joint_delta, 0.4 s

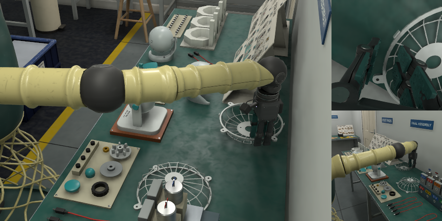R joints 97 8 70 45 108 81 -159, 997 -11 47, 0 0 -100, -25 97 0, 32. Torso joints 530. Base. Camera 858 -1042 844, -13 81 -57, 99 15 -1

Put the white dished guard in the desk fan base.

R497499499499499497500500
